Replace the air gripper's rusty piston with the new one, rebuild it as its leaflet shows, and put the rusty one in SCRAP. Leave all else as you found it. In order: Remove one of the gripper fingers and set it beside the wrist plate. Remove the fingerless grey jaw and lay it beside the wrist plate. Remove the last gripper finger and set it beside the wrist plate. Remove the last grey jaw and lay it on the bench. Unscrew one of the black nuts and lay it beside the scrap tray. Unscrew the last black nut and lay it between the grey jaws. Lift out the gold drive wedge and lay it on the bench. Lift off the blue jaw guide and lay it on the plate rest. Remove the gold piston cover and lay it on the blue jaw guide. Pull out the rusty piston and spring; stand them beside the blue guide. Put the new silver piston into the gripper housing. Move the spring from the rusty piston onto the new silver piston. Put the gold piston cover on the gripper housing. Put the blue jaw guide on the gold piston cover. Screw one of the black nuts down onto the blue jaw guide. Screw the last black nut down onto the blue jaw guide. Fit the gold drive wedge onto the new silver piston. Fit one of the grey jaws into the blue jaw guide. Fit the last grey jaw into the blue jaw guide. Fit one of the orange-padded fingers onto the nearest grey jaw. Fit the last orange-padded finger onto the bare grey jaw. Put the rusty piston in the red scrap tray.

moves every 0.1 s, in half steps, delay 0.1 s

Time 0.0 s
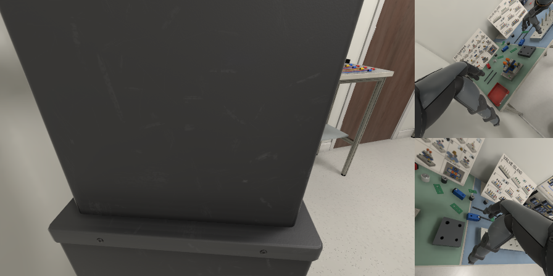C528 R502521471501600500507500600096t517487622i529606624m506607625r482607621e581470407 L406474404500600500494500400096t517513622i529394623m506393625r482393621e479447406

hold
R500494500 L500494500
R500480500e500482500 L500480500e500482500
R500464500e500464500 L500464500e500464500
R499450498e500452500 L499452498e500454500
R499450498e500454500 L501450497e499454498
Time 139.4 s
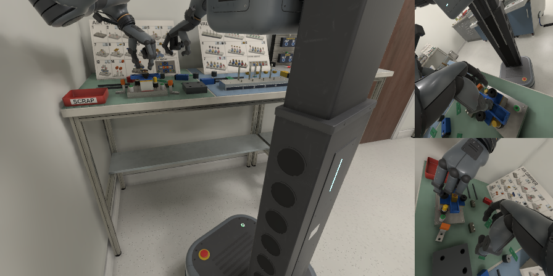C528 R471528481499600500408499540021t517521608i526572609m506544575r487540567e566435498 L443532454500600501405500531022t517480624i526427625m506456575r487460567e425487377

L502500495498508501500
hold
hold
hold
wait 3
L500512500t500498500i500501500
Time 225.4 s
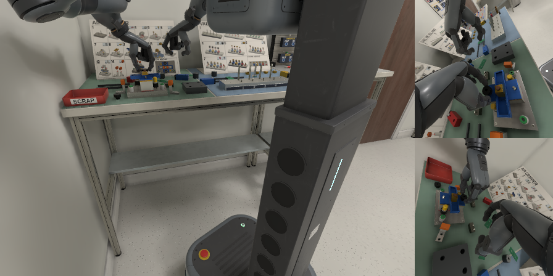C528 R471528481499600500408499540021t517521608i526572609m506544575r487540567e566435498 L437537469499600500413499451012t515472623i526430625m506456566r487458558e423485372

L505498502501610497500t502499500m500500509r500502509
L505498502499610498500t502496499i500504499m500500508r500502508
L504498500497592499500t502491498i499509498m500500504r500500504
L504498500497552499500t500501500i500499500m500499502r500500502
L502500499500500500500t500501500i500499500m500500501
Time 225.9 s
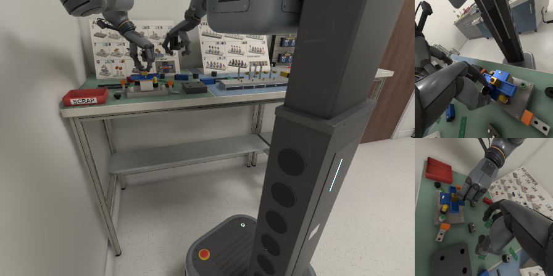C528 R471528482499600500408499540021t517521608i526572609m506544575r487540567e566435498 L438537469500600500405500530009t517469623i525432624m506456573r487459565e431482394

L499500498500446500500t500495499i499505499m500500499r500500501
L496500495498408501500t501489497i499511497m500500497r500500497e467514416
L496498495498394501500t501488497i499512497
L498498496500394500500t503489497m500500497r500500497
L500498496500392500500i499512497m500500497r500500497
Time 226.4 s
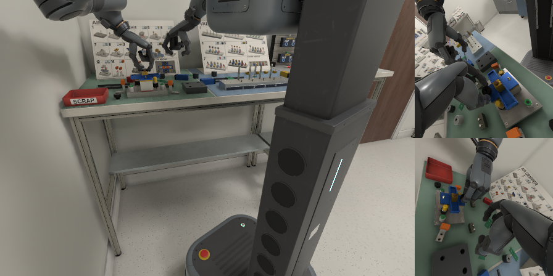C528 R471528481499600500408499540021t517521608i526572609m506544575r487540567e566435498 L437537469499600499410499457007t515468622i525433624m506456571r487460563e424486374

L498500496500394500500m500500497
L500500496502396499500t503489497m500500497r500500497
L501500497502410499500t503489497m500500497r500500497e510526440
L502498499502448499500
Lm500500497r500499498
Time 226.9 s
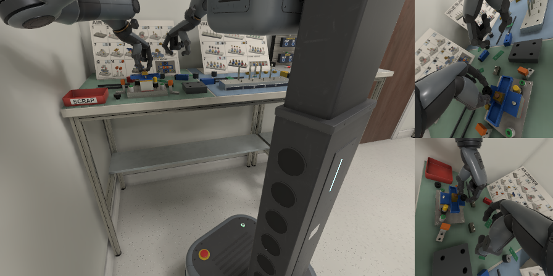C528 R471528481499600500408499540021t517521608i526572609m506544575r487540567e566435498 L437537468500600499467500406007t515468623i525433624m506456567r487460559e423488357

Li499511497
Lt504494499i500506499m500499498r500499499
Lt502497499i500503499
Lt500499500i500501500m500500501
L502500499500510500500t499500500i500499500r500501501
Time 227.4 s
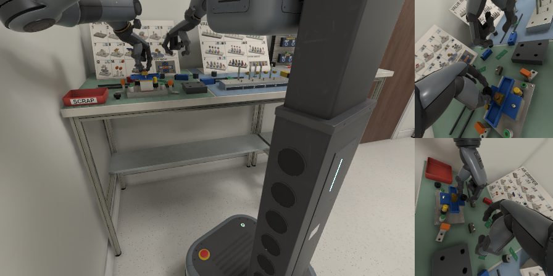C528 R471528481499600500408499540021t517521608i526572609m506544575r487540567e566435498 L437537468500600500469500405009t516470623i525433624m506455564r487459557e424489356

L500502500500548500500t499501500i500499500
L498500501500584500500i500498500
L500498504500602500500
L502498504502606499500
L503498503501608497500
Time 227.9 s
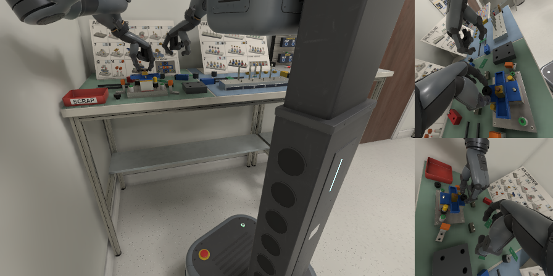C528 R471528481499600500408499540021t517521608i526572609m506544575r487540567e566435498 L437537469499600501414500448011t515471623i526430624m506456565r487460558e423486370

L503498501499608498500t502498500i500502500m500500510r500500508
L503500503498608501500i499507500
L503500503498596501500i500502500
L503498501498560501500t501493498i499506498m500499500r500499500
L499500498498512501500t501487496i499511496m500500497r500500497
